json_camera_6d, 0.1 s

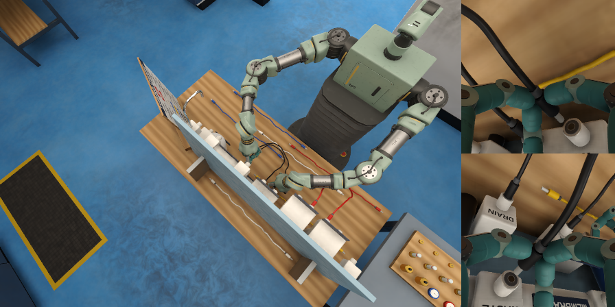R 99 28 1173, 14 59 79, 73 48 -48, 9, tips 0 -14 132, 9 8 131, -5 10 130. L 245 167 1249, -20 19 96, 63 78 -3, 8, tips 0 15 133, 8 -7 132, -4 -9 131. Base. Camera 1301, -5 -33 -94
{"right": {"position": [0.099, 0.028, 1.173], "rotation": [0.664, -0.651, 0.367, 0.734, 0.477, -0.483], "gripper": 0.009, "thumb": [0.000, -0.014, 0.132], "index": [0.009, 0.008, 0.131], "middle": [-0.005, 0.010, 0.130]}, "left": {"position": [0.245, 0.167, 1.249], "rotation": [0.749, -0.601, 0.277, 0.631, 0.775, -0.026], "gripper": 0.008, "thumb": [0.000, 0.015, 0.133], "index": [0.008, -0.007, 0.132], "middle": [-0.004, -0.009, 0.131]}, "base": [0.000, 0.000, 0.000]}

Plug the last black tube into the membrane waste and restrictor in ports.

{"right": {"position": [0.098, 0.031, 1.172], "rotation": [0.668, -0.649, 0.365, 0.731, 0.480, -0.485], "gripper": 0.000, "thumb": [0.000, -0.004, 0.126], "index": [0.000, 0.000, 0.123], "middle": [0.001, -0.001, 0.123]}, "left": {"position": [0.244, 0.173, 1.246], "rotation": [0.738, -0.613, 0.281, 0.644, 0.764, -0.024], "gripper": 0.000, "thumb": [0.000, 0.004, 0.126], "index": [-0.003, 0.002, 0.123], "middle": [0.003, 0.001, 0.123]}, "base": [0.000, 0.000, 0.000]}
